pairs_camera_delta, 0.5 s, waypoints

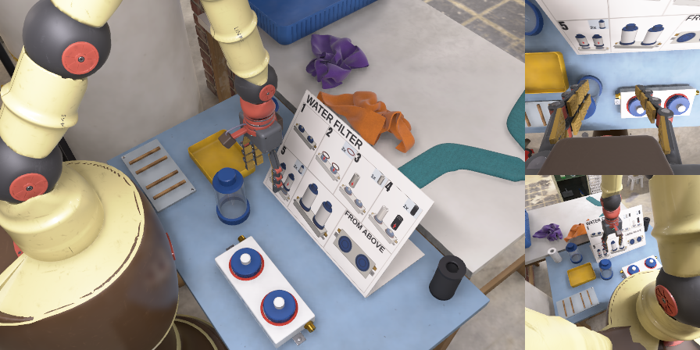R 6 -5 1182, 7 62 78, 56 62 -54, 80. Camera 1134, -6 -61 -79

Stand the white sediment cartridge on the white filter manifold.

position x=-16 y=-165 z=+111 rotation rx=+0.5 ry=-0.2 rz=+0.1
